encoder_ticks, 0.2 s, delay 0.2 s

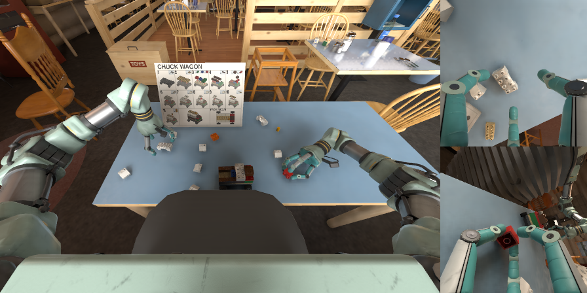R joints 50 51 -67 62 -89 134 74, 384 -280 756, -51 82 -26, 67 56 48, 27, tips 0 -24 147, 13 7 144, -22 13 147. L joints 66 44 -62 98 -152 128 173, 509 265 784, 0 0 -100, -99 16 0, 92, tips 0 54 146, 46 -27 147, -47 -27 147. Torso joints 249. Base. Head 0 52. Camera 101 -1 1277, 62 0 -79, 0 -100 0
2618,2629,1284,2749,1030,3571,2895,27,0,-24,147,13,7,144,-22,13,147,2793,2547,1346,3167,317,3510,4017,92,0,54,146,46,-27,147,-47,-27,147,249,0,0,2048,2047,2635

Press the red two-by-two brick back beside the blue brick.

2617,2624,1279,2739,1027,3572,2886,11,0,-17,145,13,7,144,-16,4,143,2793,2547,1346,3167,317,3510,4017,92,0,54,146,47,-27,147,-47,-27,147,249,0,0,2048,2049,2635
